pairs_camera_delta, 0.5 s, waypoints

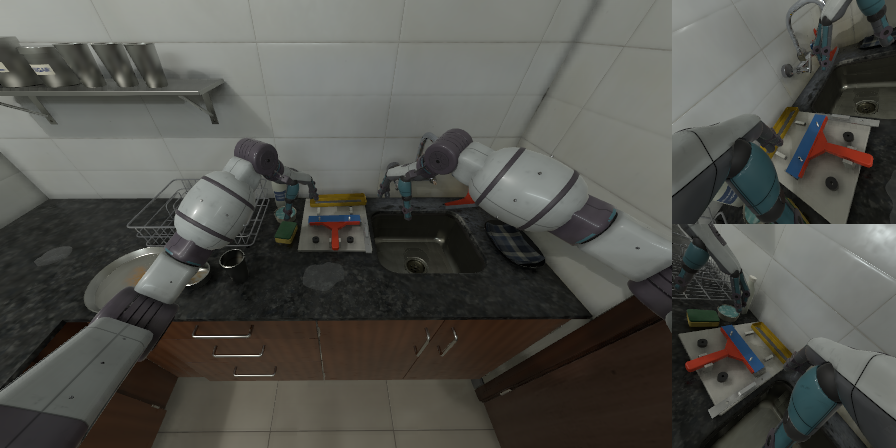R 196 -70 748, 0 74 67, -43 -61 67, 112, tips 21 -11 153, 32 127 154, 8 116 155. L -121 -65 788, 0 75 67, -57 55 -61, 119, tips 22 14 152, 30 -130 153, 6 -130 155. Base. Head 0 42. Camera 644, 0 -74 -67

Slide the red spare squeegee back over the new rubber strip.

R: position x=+0 y=+0 z=+0 grip=-4 thumb thumb_x=+0 thumb_y=+7 thumb_z=+0 index index_x=+1 index_y=-5 index_z=+0 middle middle_x=+1 middle_y=+5 middle_z=-1 | L: position x=+10 y=+6 z=+4 rotation rx=+1.5 ry=+3.0 rz=+4.1 grip=-2 thumb thumb_x=+0 thumb_y=-7 thumb_z=+2 index index_x=+0 index_y=+1 index_z=+0 middle middle_x=-1 middle_y=+0 middle_z=+0 | base forward=-1 left=+0 turn_left=+0.0
